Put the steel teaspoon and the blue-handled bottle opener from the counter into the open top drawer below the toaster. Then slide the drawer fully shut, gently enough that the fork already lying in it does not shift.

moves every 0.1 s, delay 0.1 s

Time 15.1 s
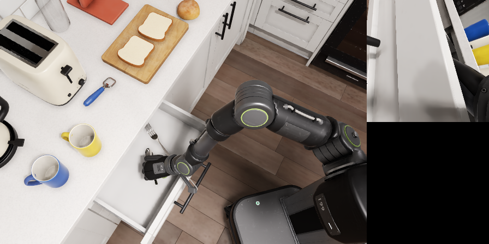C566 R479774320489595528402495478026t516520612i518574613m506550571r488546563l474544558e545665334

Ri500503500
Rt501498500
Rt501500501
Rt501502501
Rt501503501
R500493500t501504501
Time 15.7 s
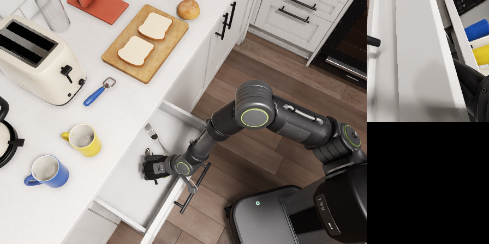C566 R479773320489595528402495478028t516518612i518575613m506550571r488546563l474544558e545665334

R500482500t501504501
R500465499t500504501
R501452499
R501444499
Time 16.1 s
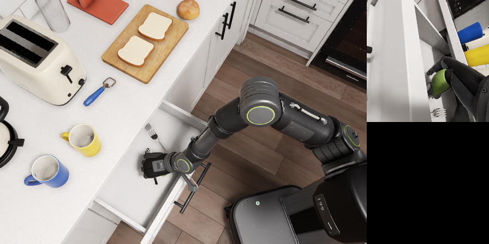C566 R479762320489595528403495478024t517523613i518575613m506550571r488546563l474544558e550656332

R501442500
R499440501499500501500
R496441504498501501500
R489448512496503504500
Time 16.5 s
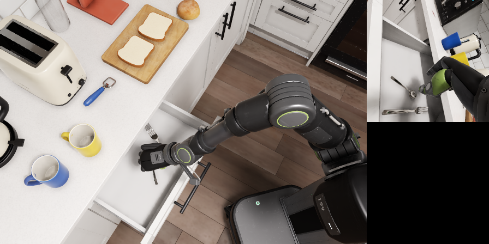C566 R478740321488596526403494479023t516523614i518575613m506550571r488546563l474544558e561641322

R478457522493506508500
R471471530490508511500
R468482534488508513500e499517562
R468489534489509514500e498527568
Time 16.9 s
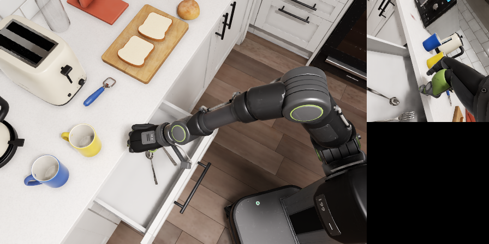C566 R468727331477596516403479489023t516523614i518575613m506550571r488546563l474544558e563641333

R468490533490510515500e498533561
R469491532490511515500
R470491532490512514500
R472492534490513513500
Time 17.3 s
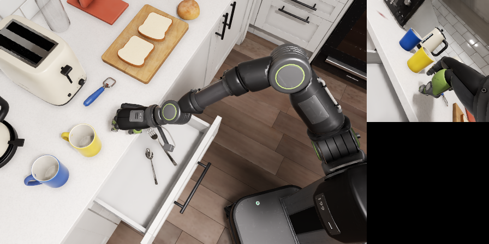C566 R454724344461592507408461507023t516523614i518575613m506550571r488546563l474544558e562653352

R474491535490513512500
R477492535489514510500
R480493535488515507500
R483495534488515504500
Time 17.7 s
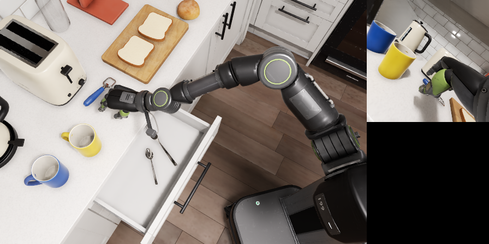C566 R444721358451587502417453531023t516523614i518575613m506550571r488546563l474544558e559662357

R487496533487515503500
R489499533487514502500
R490503534486514502500e485512489
R490505529489511502500
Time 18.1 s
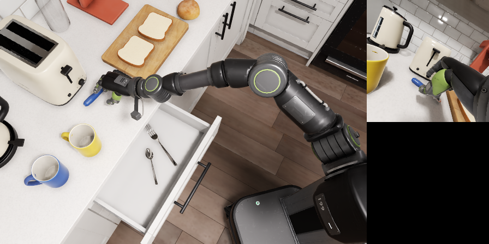C566 R439721372449586495427459555023t516523614i518575613m506550571r488546563l474544558e554665352

R493508524492509502500
R495505514495505502500
R498502506
hold
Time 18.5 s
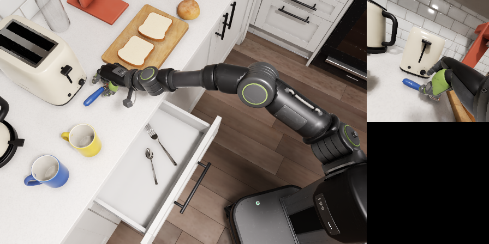C566 R436724379446584492432463564023t516523614i518575613m506550571r488546563l474544558e550670349

hold
hold
R496507501
R490515502e489526495
R487521503
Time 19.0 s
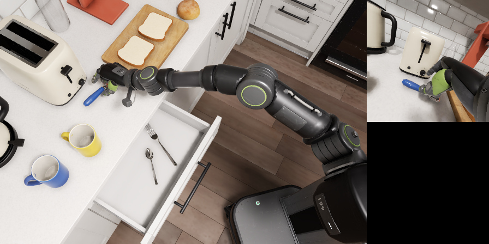C566 R435726379446584492433463564023t516523614i518575613m506550571r488546563l474544558e548674347

R490521505
R496519505
R500517502
R501511500
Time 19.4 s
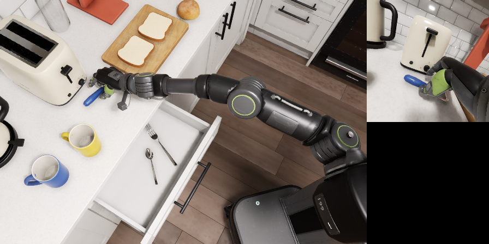C566 R431733380447584492432463564023t516523614i518575613m506550571r488546563l474544558e546685348

R501505498
hold
Rt499498500
hold
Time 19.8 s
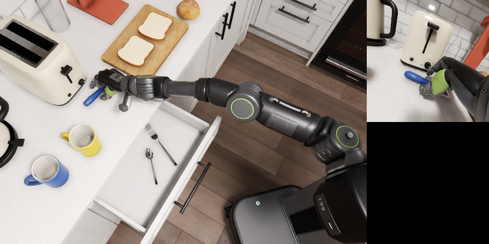C566 R432736381446584492433463564021t517525613i518575613m506550571r488546563l474544558e546688348

Rt499501500i500496500
Rt499503500i500494500
hold
R500502500t499503500i500495499
Rt499503501i500496500
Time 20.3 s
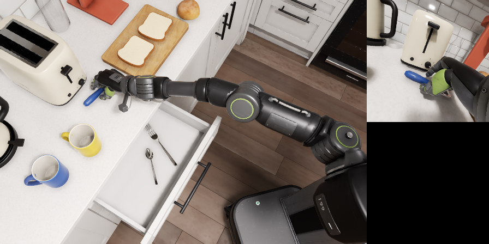C566 R431736380446584492433463564014t517529613i518569613m506550571r488546563l474544558e546688347

hold
Rt499503500i500499500
Rt499505500i500499500
Rt499505500i500499500
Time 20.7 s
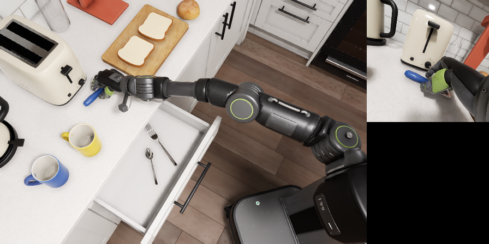C566 R431737381446584492433463564008t517534613i519566613m506550571r488546563l474544558e546688347

Rt499504500i500498500
Rt500505500i501496499
Ri500498500
Rt500506498i500496499m500500499
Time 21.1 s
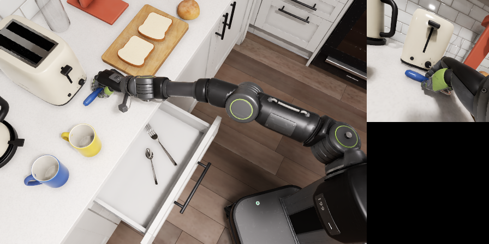C566 R431737381446584492433463564004t516538614i519565613m506550571r488546563l474544558e546688347

Rt501507497i501494499m500500498r500500498l500500499
Ri501493499m500500497l500500498
Rr500500498
Rm500500497r500500498l500500498
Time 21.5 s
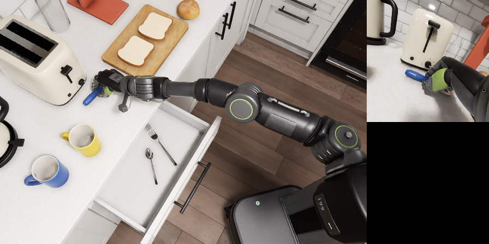C566 R431737381446584492433463564002t517539613i519565613m506550569r488546562l474544556e546689347

hold
Rt501506499i501494499
hold
hold
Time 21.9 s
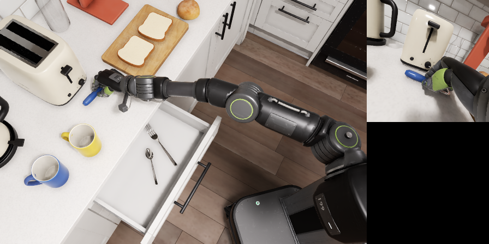C566 R431736381446584492433462564000t517541613i519562612m506550566r488546560l474544555e546688347

Rt500505498
R501499499
R502495499
R502489498t501506499i501493499
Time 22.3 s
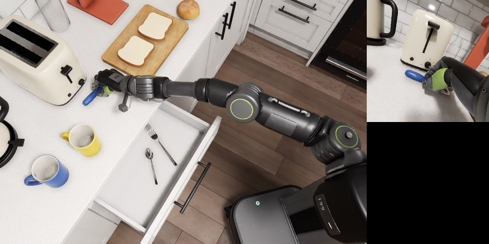C566 R431736381446584492433463564000t517543612i520560612m506550566r488546560l474544555e546688348

R504479497t500506499
R507472496t500506499i500495499r500500499e504468502
R509471496t501507498i501495498m500500499l500501499
R509476497t500499501i500498499m500500505r500500504l500500503
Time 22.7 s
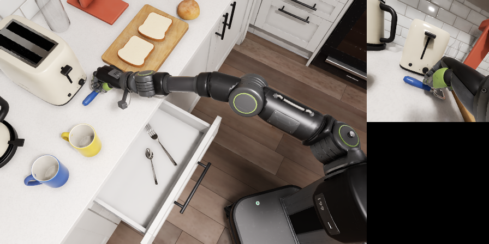C566 R433727380446584492433462564000t516546612i520557611m506550566r488546559l474544555e547677348

R507486498t501501500i501496499m500500504r500500504
Rt501510497i501490497m500500502r500500501l500500501
Rt502517493i502486494m500500497r500500498l500500498
Rt503518493i503485494m500500497
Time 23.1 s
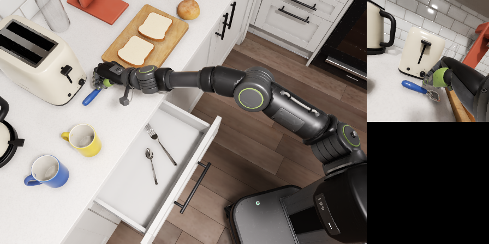C566 R434724380446584492433463564000t515545613i521555611m506550569r488546562l474544556e549673349

Rt503517493m500500497r500500498l500500498
Rm500500497r500500498l500500498
Rt503511497i501492497r500500498
R502499498t503510497i501493497m500500498r500500498
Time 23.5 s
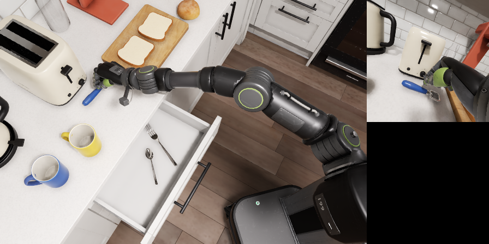C566 R434724380446584492433463564000t514545613i520554610m506550565r488546559l474544554e549673349

Rt503509497i501494498r500501498l500501499
Rt502502500i500501500m500500501r500501500l500500501
Rt502504499i500499500m500500504r500500503l500500502
Rt502510497i501494498m500500503r500500503
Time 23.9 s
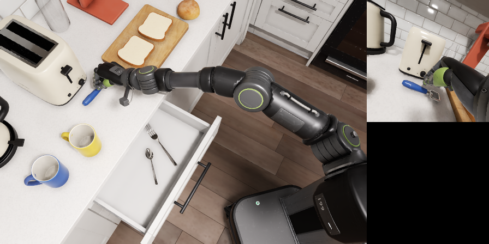C566 R434724379446584492433463564000t515544613i520555610m506550565r488547559l474544554e549673348

Rr500500501
Rt503513495i502491496m500500499r500500499l500500499
Rt502506498i500497499l500500499
Rt504517494i502487495
Rt504506498i500498499m499497499r499498500l501498500
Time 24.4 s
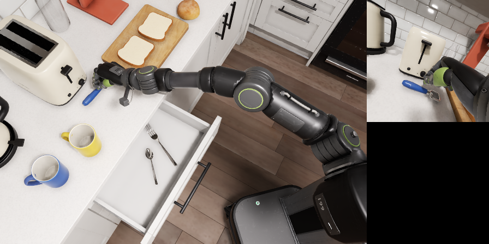C566 R434724379446584492433463564000t515546613i520556611m506550566r488547559l474544554e549673348

Rt506496501i501505501m499499501r499499502l500499501
Ri501504501m499501504r499500503l500500503
Rt506494501m499501504r499500503l500500503
Rt505485503i501503501m500501504r499500503l500500503
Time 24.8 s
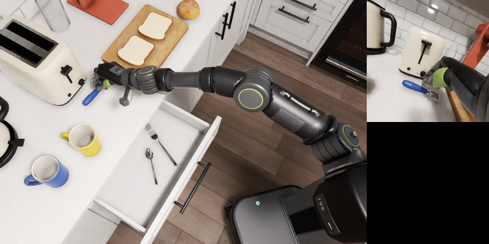C566 R434724379446584492433463564000t519542614i522556611m505549568r487546561l474543556e549673348

Rt505484503m500501504r499500503l500500503
Rt505484502i501504501m500501504r499501504l500500503
Rt506489500i501505501m500501504l500500503
Rt507492500m500502504r499501504l500501503
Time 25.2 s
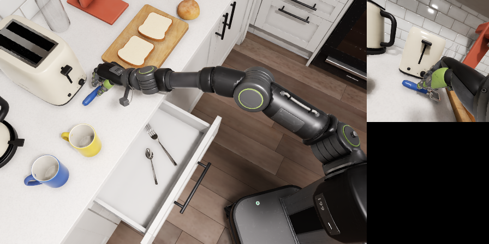C566 R434724379446584492433463564013t525525617i523558612m505550573r486546566l474543560e549673348

Rt507489499m500502504r500501504l500501503
Rt507488499m500502504l500501503
Rt507491498m500502504r500501504l500501503
Rt507491498m500502504r500501504l500501503
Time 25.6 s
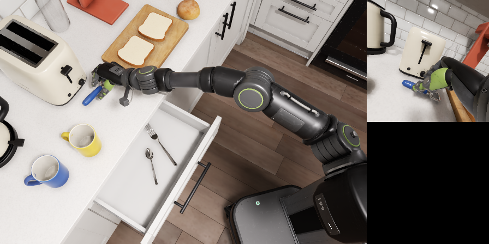C566 R434724379446584492433463564027t534513616i523559612m505552578r486547570l474544563e549673348

Rt507492497m500502504r500502504l500501503
Rt507491497i501504501m500497500r501497500l501498500
Rt508490496m500497500r500498500l501498500
Rt508489495i500504501m501503504r500502504l500501503
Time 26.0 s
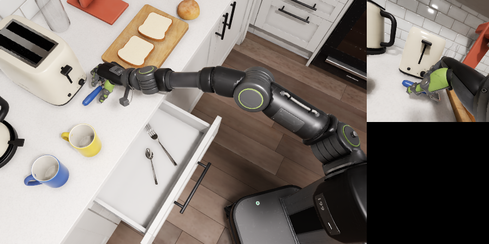C566 R434724379446584492433463564037t543503613i523560612m505552581r486547573l474544566e549673348

Rt508489495i500505501m500503504r500502504l500501503
Rt508492495i500505501m501503504r500502504l500502503
Rt508496496i500505501m501503504r501502504l500502503
Rt508498496i500505501l500502503
